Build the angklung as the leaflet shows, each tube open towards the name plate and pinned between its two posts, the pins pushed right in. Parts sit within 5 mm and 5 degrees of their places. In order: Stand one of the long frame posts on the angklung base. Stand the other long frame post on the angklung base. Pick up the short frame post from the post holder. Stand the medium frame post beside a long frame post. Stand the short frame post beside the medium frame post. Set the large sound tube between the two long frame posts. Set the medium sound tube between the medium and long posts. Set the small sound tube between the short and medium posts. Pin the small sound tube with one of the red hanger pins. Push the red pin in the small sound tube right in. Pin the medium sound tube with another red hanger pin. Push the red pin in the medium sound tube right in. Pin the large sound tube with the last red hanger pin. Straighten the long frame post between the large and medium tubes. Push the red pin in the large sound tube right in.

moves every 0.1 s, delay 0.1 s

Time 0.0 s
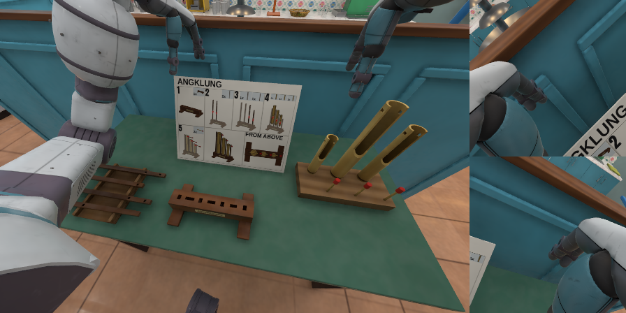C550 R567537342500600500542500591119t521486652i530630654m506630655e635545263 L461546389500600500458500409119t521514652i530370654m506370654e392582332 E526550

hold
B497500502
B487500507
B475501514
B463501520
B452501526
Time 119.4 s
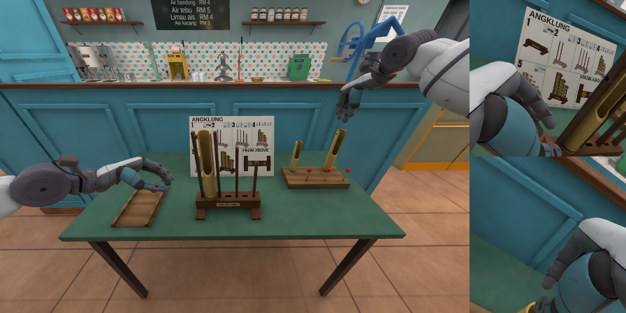C533 R611554408499600499499501600004t522541653i524575655m509554592e650532279 L443586343583556501501500400020t521462653i530422654m505422655e329552224 E500533

R506513502
R504509501
R502504500
R501501500
hold
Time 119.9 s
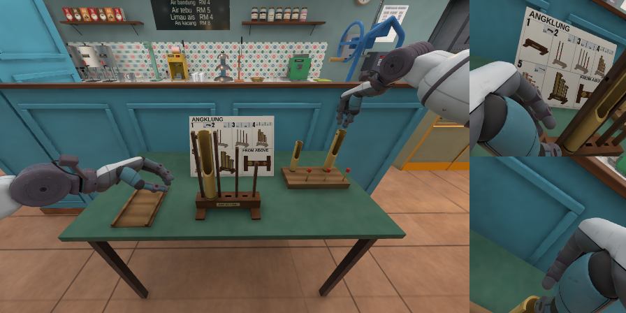C533 R613559409500600500499500600004t522541653i524575655m509554592e650535278 L443586343583556501501500400020t521462653i530422654m505422655e329552224 E500533

hold
R500501500
R500503500
R500505500
R500508501500499500500
R500510501
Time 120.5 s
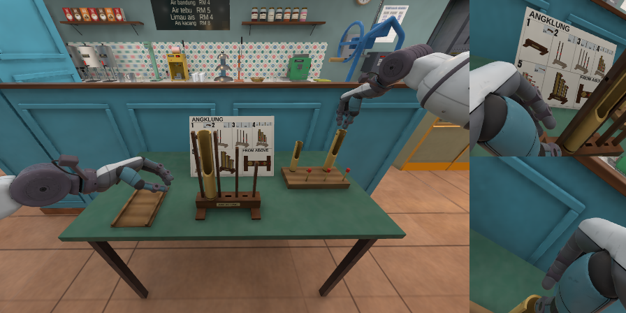C533 R614561409500600500499500600004t522541653i524575655m509554592e651535278 L443586343583556501501500400020t521462653i530422654m505422655e329552224 E500533

R500511501
R500511501e501499500
R500511501
R500510500
R500508500
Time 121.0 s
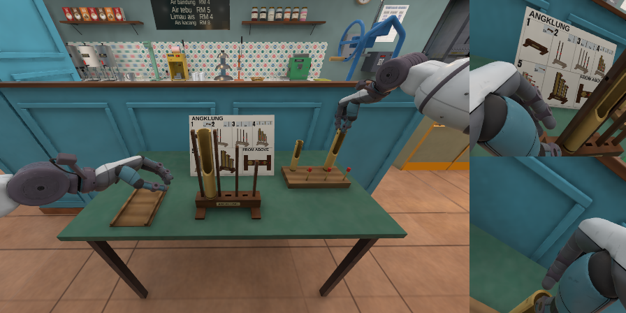C533 R614566409500600500498500600004t522541653i524575655m509554592e651535277 L443584342583556501501500400020t521462653i530422654m505422655e329551224 E500533

R500506500
R500504500
hold
hold
hold
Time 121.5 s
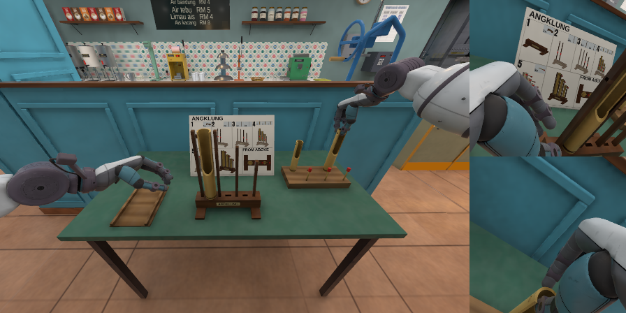C533 R614568409500600500498500600004t522541653i524575655m509554592e652537277 L443585342583556501501500400020t521462653i530422654m505422655e329551224 E500533

Rt500504500i500497500
Rt499505500i500495500
Rt500505500
Rt500505500i501495500
Rt500505500i501495500
Ri501495500
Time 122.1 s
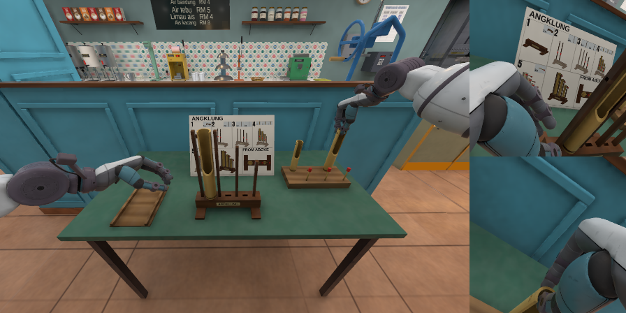C533 R614568409500600500498500600000t522547653i524570655m509554592e652537277 L443585342583556501501500400020t521462653i530422654m505422655e329551224 E500533

Rt500503499i500497499
Rt501507497i501493497m500500497
Rt502512495i502489495m500499496
Ri502488495
Rt501513496i502487496m500500496
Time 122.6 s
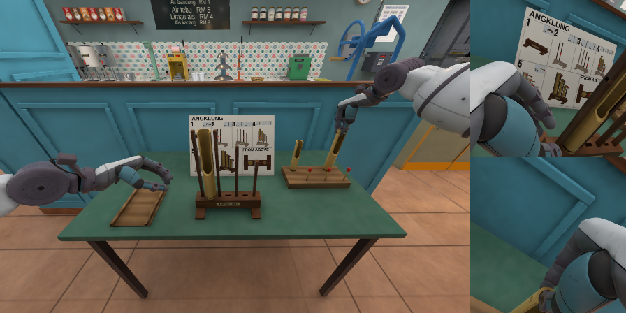C533 R614568409500600500498500600000t522548653i525568655m509554589e651537277 L443585342583556501501500400020t521462653i530422654m505422655e329551224 E500533

Rm500500496
Ri502487496m500500496
Ri502487495m500500496
Rt502514495m500500496
Rm500500496
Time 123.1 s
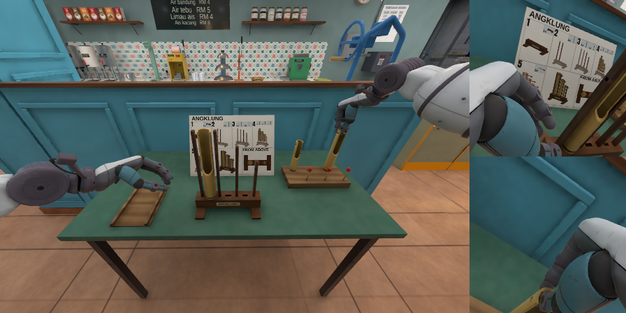C533 R614568409500600500498500600000t521548653i525567655m509554583e652537277 L443585342583556501501500400020t521462653i530422654m505422655e329551224 E500533

R500498499m500501497
R500496499
R500494500
R500493501m500502499
R500491501
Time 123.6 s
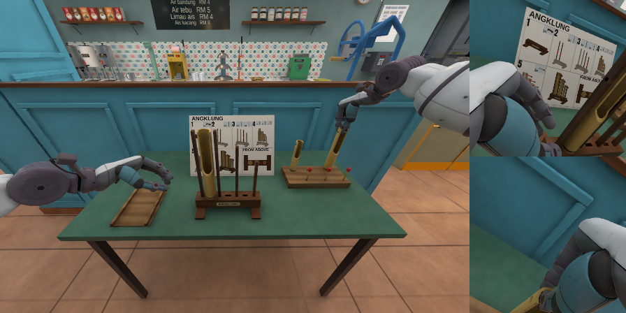C533 R614566409500600500498500600000t521549653i525567655m509555580e651536277 L443585342583556501501500400020t521462653i530422654m505422655e329551224 E500533

R500489500
R500486500
R500484499
R500481497
R500478495
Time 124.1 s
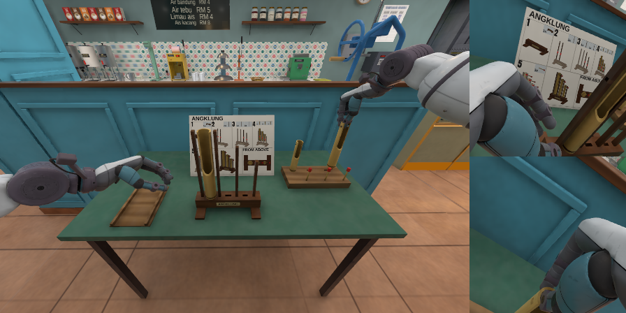C533 R614559409500600500498500600000t521549653i525567655m509556579e651534278 L443585342583556501501500400020t521462653i530422654m505422655e329551224 E500533

R500476494t503511497i502489496
R498476492t502506498i501493498m500500499e500490499
R494476488500501500500t502505498i501495498e502487496
R489479483500502500500m500499500
R484484478500503500500m500499501
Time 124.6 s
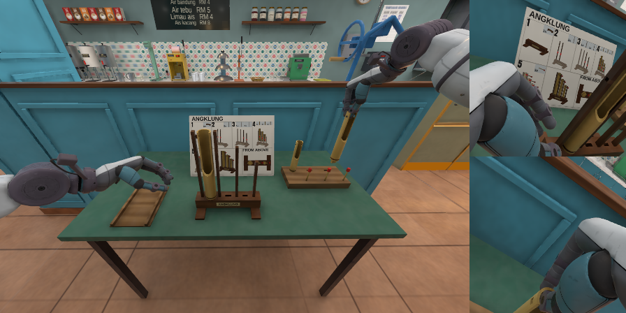C533 R612547404500600500499500600000t521548653i525568655m509556578e651530277 L443585342583556501501500400020t521462653i530422654m505422655e329551224 E500533

R479488474500503501500t502507498i501494498
R475492469500504501500t502508498i501492498
R470496470500504501500t502509497i501491497
R466500473500503500500t502511497i501489496
R462503481500502500500t503512496i502488495m500501499e499496502
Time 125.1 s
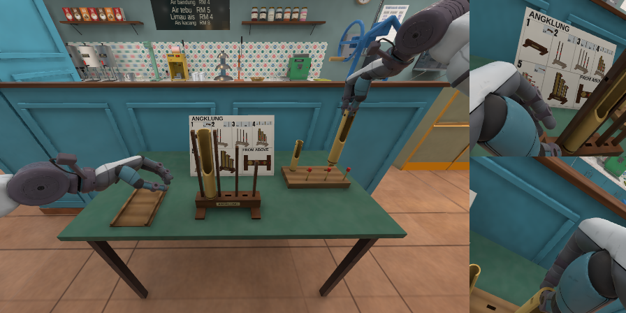C533 R599542389499600502506498600000t521548653i525567655m509555579e655529271 L443585342583556501501500400020t521462653i530422654m505422655e329551224 E500533

R458505488t503514496i502487496e494495509
R455505493499501501500e489496516
R453506495e487497520
R452504496i502487495e484497522
R453503496e484496522
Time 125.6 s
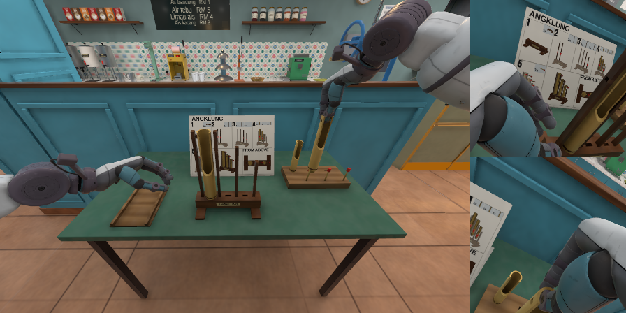C533 R575545383499600502508498600000t521549653i525567655m509556578e651527276 L443585342583556501501500400020t521462653i530422654m505422655e329551224 E500533

R453502495e482494523
R452502495e480494524
R452503496e478495524
R454503497e477494525
R454503497
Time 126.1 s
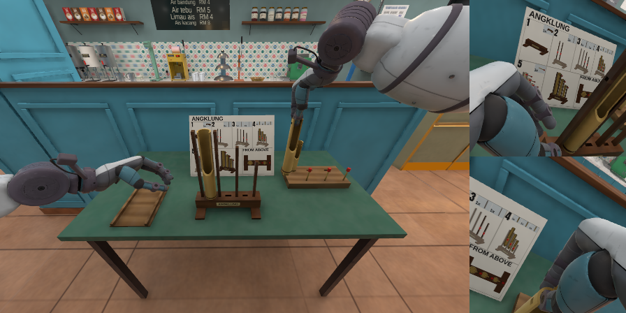C533 R549546381499600502508498600000t521549653i525567655m509556578e641524288 L443585342583556501501500400020t521462653i530422654m505422655e329551224 E500533

R454503498t503512496i502489496
R453504498t503510496i502490496
R454504497t503509497i502491497e472495523
R454506497t503505498i501495498e470492522
R454506497t502507498i500493498
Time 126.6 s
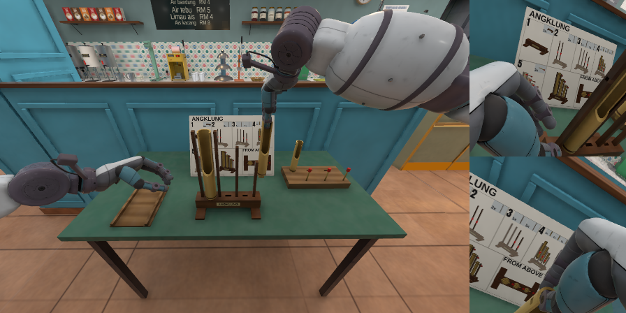C533 R524549379498600502508498600000t522548653i525568655m509556578e626523302 L443585342583556501501500400020t521462653i530422654m505422655e329551224 E500533

R456508497t502506499i500495498
R459510497
R464510496m500499501e474498515
R471507495
R479503494t502506498i501493498
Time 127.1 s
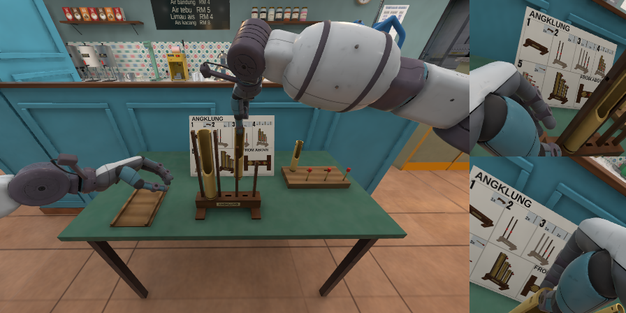C533 R502554377499600502508499600000t522548653i525568655m509556579e610521312 L443585342583556501501500400020t521462653i530422654m505422655e329551224 E500533

R485503494i501494498
R488502495
R490501496
R492500497
R495500497
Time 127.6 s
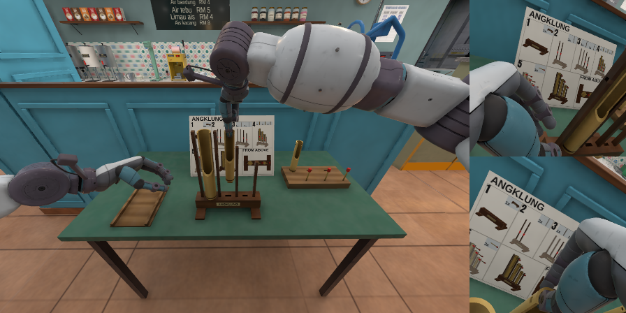C533 R495555374498600502508498600000t522548653i525568655m509555579e603521315 L443585343583556501501500400020t521462653i530422654m505422655e329551224 E500533

R497501498
hold
R500500500
hold
hold
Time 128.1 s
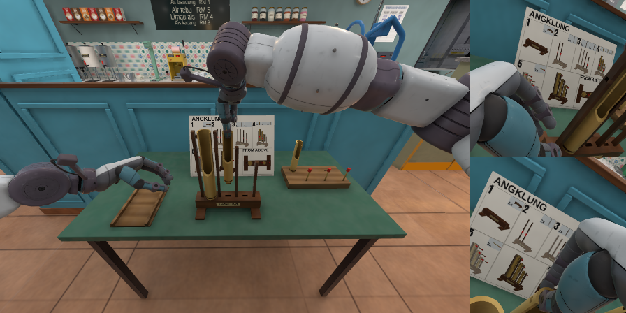C533 R493555374498600502508498600000t522548653i525568655m509555579e602521316 L443585343583556501501500400020t521462653i530422654m505422655e329551224 E500533

R500500499
R500500497
R500500496
R500499494
R500499493500501499500
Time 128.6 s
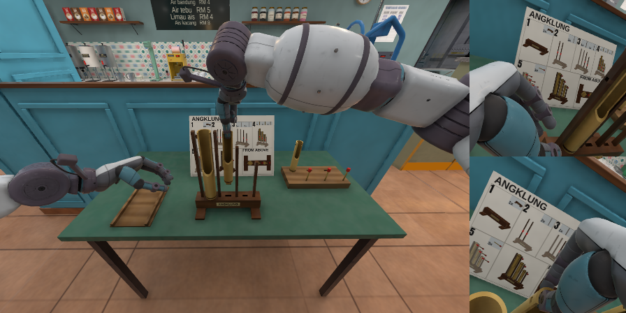C533 R493555372498600502508498600000t522548653i525568655m509555579e603522316 L443585343583556501501500400020t521462653i530422654m505422655e329551224 E500533

R500500492
R500501490
R500501489e503496498
R501502489500501500500
R501502489
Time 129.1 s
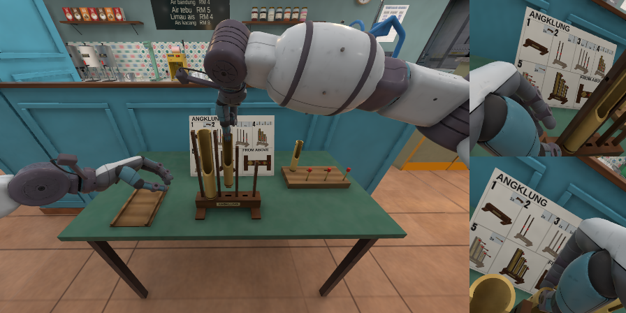C533 R494555367499600502509498600000t522548653i525568655m509555579e603520315 L443585342583556501501500400020t521462653i530422654m505422655e329551224 E500533

R501502490
R500502492
R500503493
R500502494
R500502495
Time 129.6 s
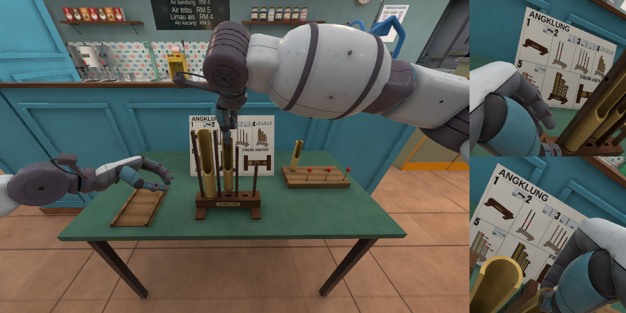C533 R494556362499600502510498599000t522548653i525568655m509555579e604521315 L443585342583556501501500400020t521462653i530422654m505422655e329551224 E500533

R499501496
R499501497
hold
hold
R501500500
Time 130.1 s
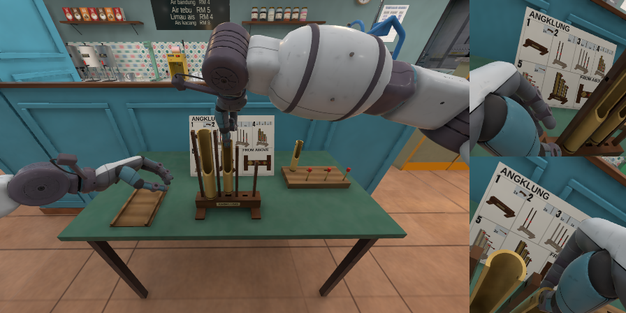C533 R494557361499600502510498599000t522548653i525568655m509555579e605521315 L443585342583556501501500400020t521462653i530422654m505422655e329551224 E500533

hold
hold
R499500500
R499500499
R499500499
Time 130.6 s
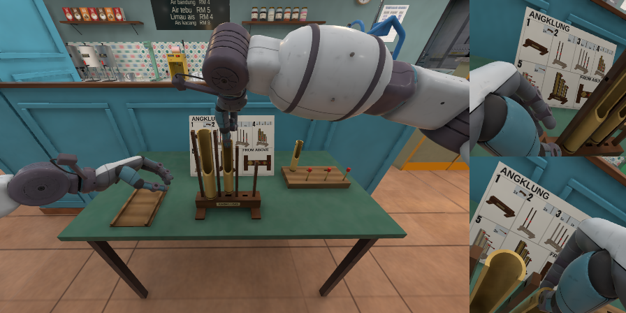C533 R494557361499600502510498599000t522548653i525568655m509555579e605521315 L443585342583556501501500400020t521462653i530422654m505422655e329551224 E500533

hold
R499499499499500500500
R499499498
R499499499
R499499499
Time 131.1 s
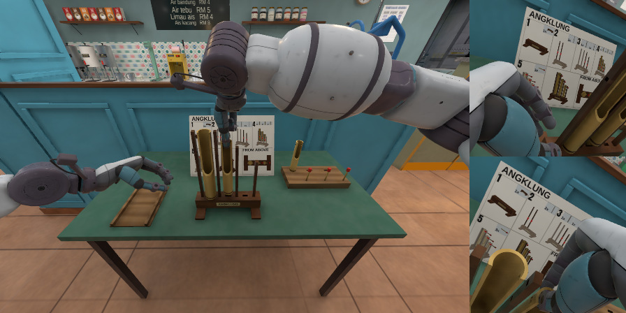C533 R493557360499600501510499600000t522548653i525568655m509555579e604521315 L443585342583556501501500400020t521462653i530422654m505422655e329551224 E500533

hold
hold
R500500500
hold
hold
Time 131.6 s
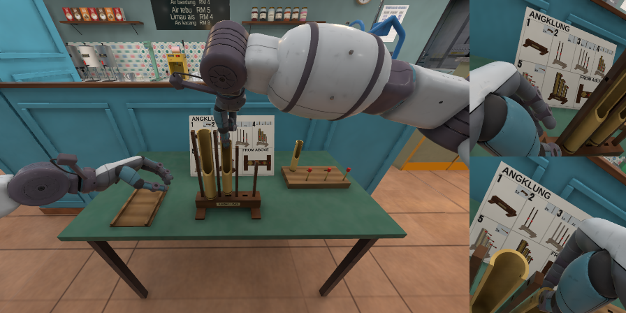C533 R493557360499600501510499599000t522548653i525568655m509555579e604521315 L443585342583556501501500400020t521462653i530422654m505422655e329551224 E500533

hold
R500501501
R500502501
R501502501
R501502500
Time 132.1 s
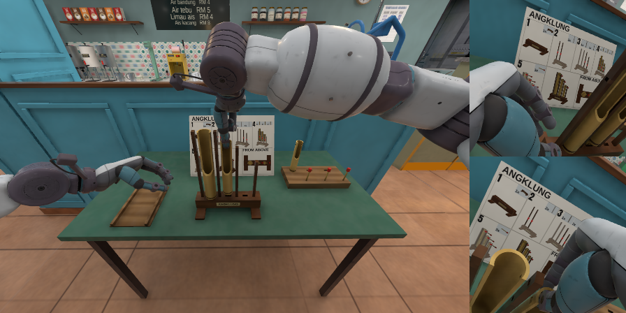C533 R493557360499600501510499599000t522548653i525568655m509555579e604521315 L443585342583556501501500400020t521462653i530422654m505422655e329551224 E500533

hold
hold
R499501500
hold
hold
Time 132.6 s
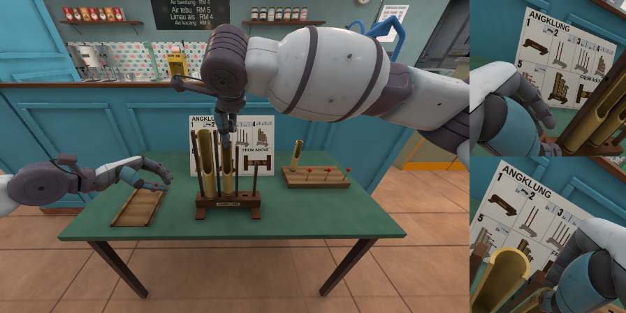C533 R493558360499600501510499600000t522548653i525568655m509555579e604522315 L443585342583556501501500400020t521462653i530422654m505422655e329551224 E500533

R500500500
R500501500
R500502500
hold
R500502500
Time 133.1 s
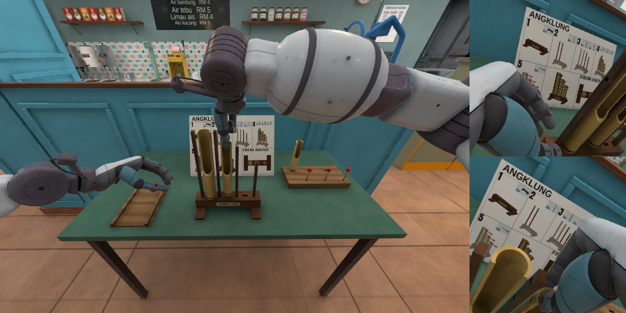C533 R493559360499600501510499600000t522548653i525568655m509555579e604522315 L443585342583556501501500400020t521462653i530422654m505422655e329551224 E500533

R500502501
R500503501
R500503501
R501504501
R501504501e501498499
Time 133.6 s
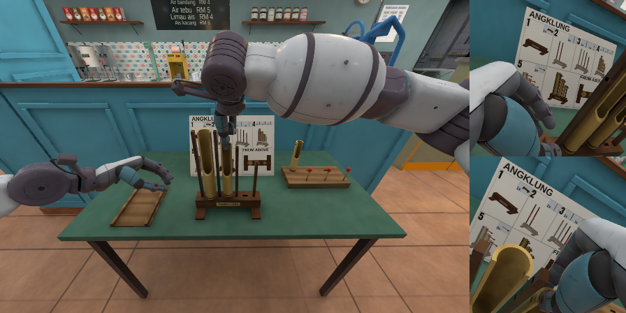C533 R493560360499600501510499600000t522548653i525568655m509555579e604523315 L443585342583556501501500400020t521462653i530422654m505422655e329551224 E500533

R500504500
R500503500
R500503500
hold
R500501500
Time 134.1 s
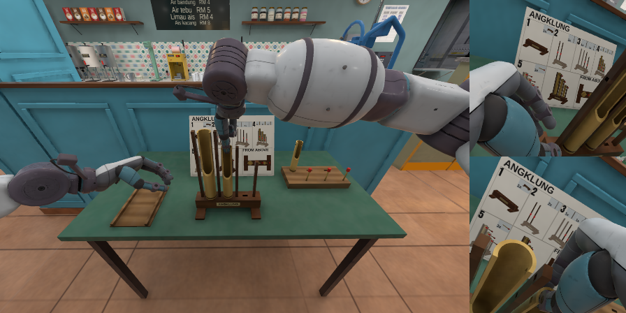C533 R493562361499600501510499600000t522548653i525568655m509555579e604523315 L443585342583556501501500400020t521462653i530422654m505422655e329551224 E500533

hold
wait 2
R500501499
hold
R500501500
hold
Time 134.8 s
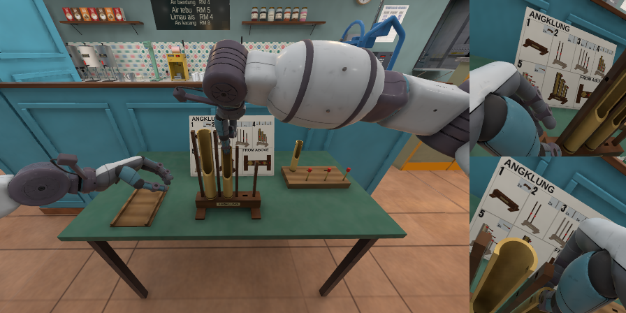C533 R493563360499600501510499599000t522548653i525568655m509555579e605524315 L443585342583556501501500400020t521462653i530422654m505422655e329551224 E500533

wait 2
Rt501503499i501497499
Rt500501500i500499500
Rt500499500i500501500
Rt500499500
Rt500499500i500501500
Rt501499500i500501500
Rt500495500i499505500m500500501
Rm500499506
Rm500499505
Rm500499509
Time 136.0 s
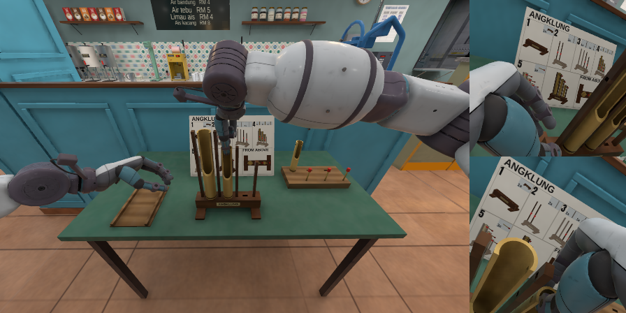C533 R493563361499600501510499600001t522543653i524573655m509555581e605524315 L443585342583556501501500400020t521462653i530422654m505422655e329551224 E500533

hold
Rm500500506
hold
Rm500500503
hold
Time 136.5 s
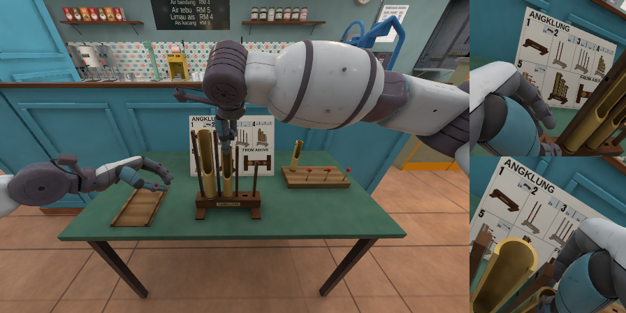C533 R493563361499600501510499600002t522542653i524575655m509554591e605524315 L443585342583556501501500400020t521462653i530422654m505422655e329551224 E500533

R500499500
R500498500
R500495500
R501492501
R501490501
R501488500
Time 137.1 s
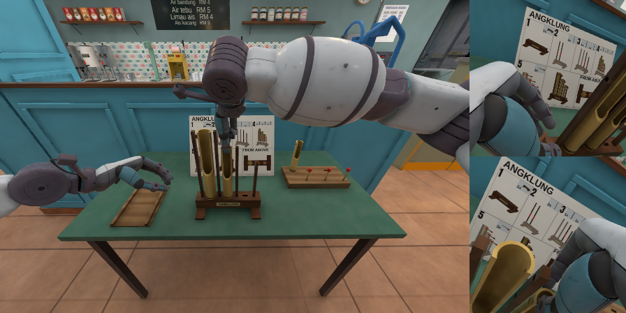C533 R493561361499600501510499599002t522542653i524575655m509554593e604523315 L443585342583556501501500400020t521462653i530422654m505422655e329551224 E500533

R501486501
R502485503
R507487505
R515490508e512496494
R524494513500499500500e519498490
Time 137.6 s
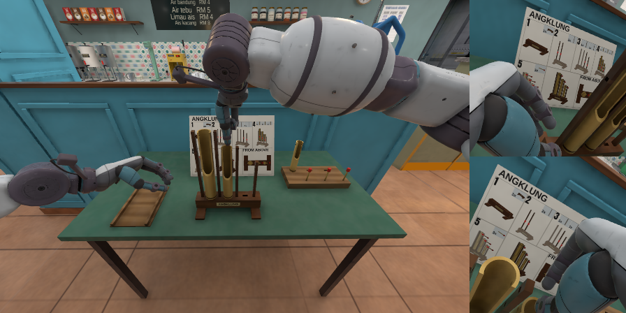C533 R495554362499600501510499600002t522542653i524575655m509554593e605520314 L443585342583556501501500400020t521462653i530422654m505422655e329551224 E500533

R531500516e525503487
R536504518499498500500
R539506520
R540506521500498500500
R538508520e527510483
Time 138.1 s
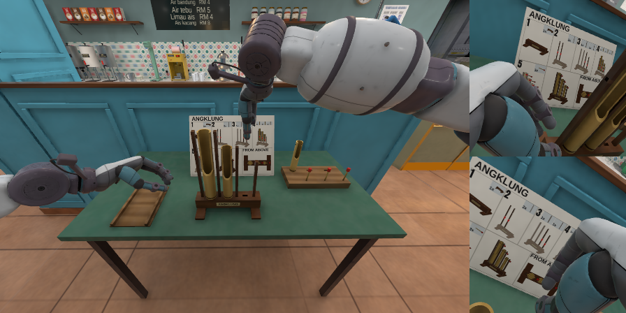C533 R512553371500600500507500600002t522542653i524575655m509554593e618522308 L443585342583556501501500400020t521462653i530422654m505422655e329551224 E500533

R537509521500498500500e523508484
R538508521500498500500e523507483
R540508522500498500500
R540508522500498500500
R540505522
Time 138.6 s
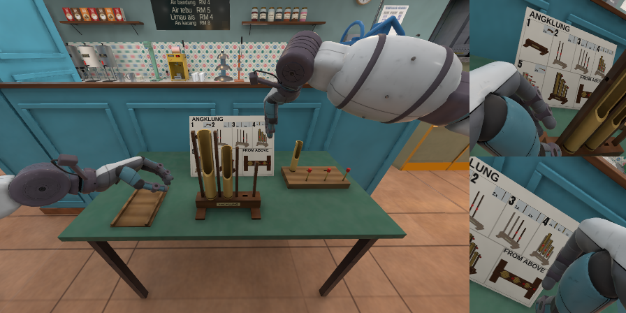C533 R535559384500600499503501600002t522542653i524575655m509554593e632529298 L443585343583556501501500400020t521462653i530422654m505422655e329551224 E500533

R541503521501498500500e517506485
R540505520e515504486
R537506519500499500500e512504488
R531507518500499500500
R526510516501499500500
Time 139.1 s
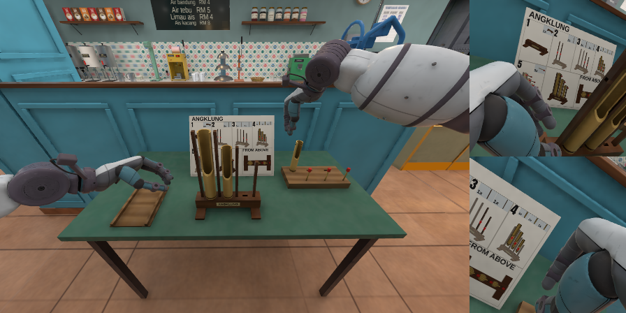C533 R554561394500600499500501600002t522542653i524575655m509554593e638531292 L443585343583556501501500400020t521462653i530422654m505422655e329551224 E500533

R520512514
R516510513
R513511511
R513513510500500500500
R513514510
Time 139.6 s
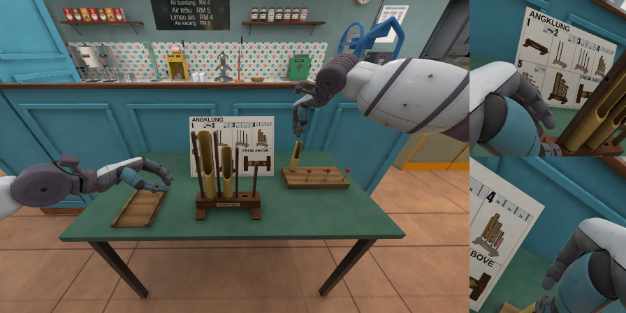C533 R565567402499600500499500600002t522542653i524575655m509554593e640535291 L443586343583556501501500400020t521462653i530422654m505422655e329552224 E500533

R513511510
R510508508
R507505505
R503503502
R501501501
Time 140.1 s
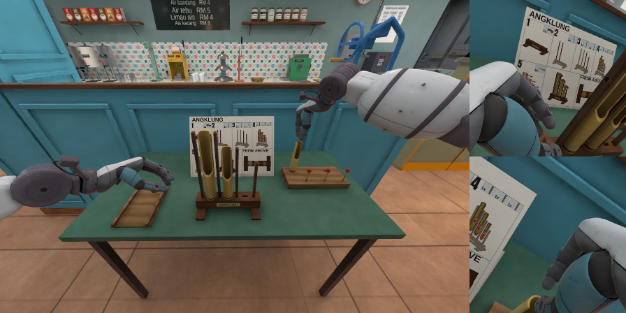C533 R571573407499600499499501600002t522542653i524575655m509554593e641538290 L443586343583556501501500400020t521462653i530422654m505422655e329552224 E500533

hold
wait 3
R500501500
hold
R500501501
R500501501500501500500
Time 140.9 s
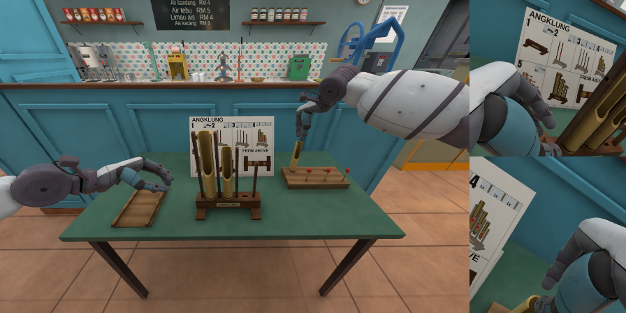C533 R571573407500600500499500600002t522542653i524575655m509554593e641539290 L443586343583556501501500400020t521462653i530422654m505422655e329552224 E500533

R500502501
R500502501500501500500
R501502501
R501503501500501500500
R500504502500502500500
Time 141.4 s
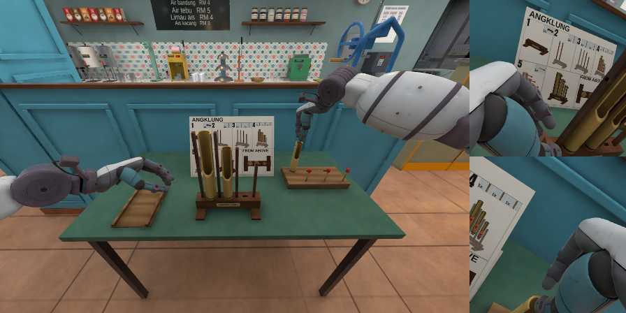C533 R571574408499600500501500600002t522542653i524575655m509554593e640539291 L443586343583556501501500400020t521462653i530422654m505422655e329552224 E500533

R500504502
R500503501
R500503500500501500500
R500503500
R500504501500501500500
